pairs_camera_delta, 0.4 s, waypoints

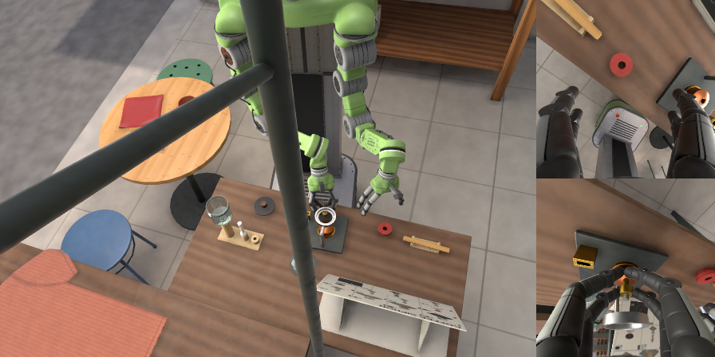R 206 111 1643, 16 87 47, 99 -14 -7, 0, tips 18 -9 144, 18 6 143, -18 17 146, -18 -16 146. L 403 92 1597, 3 70 71, -95 25 -21, 126, tips 18 74 147, 18 -74 147, -18 -74 147, -18 74 147. Base. Camera 2273, -13 -54 -83

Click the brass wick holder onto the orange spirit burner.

R: position x=+2 y=+28 z=-14 rotation rx=-0.1 ry=+0.1 rz=-0.1 thumb thumb_x=+0 thumb_y=+1 thumb_z=+0 index index_x=+0 index_y=-1 index_z=-1 middle middle_x=+0 middle_y=-12 middle_z=-5 ring ring_x=+0 ring_y=+12 ring_z=-4 | L: position x=+0 y=+0 z=+0 rotation rx=-0.1 ry=+0.0 rz=+0.0 | base forward=+0 left=+0 turn_left=+0.0
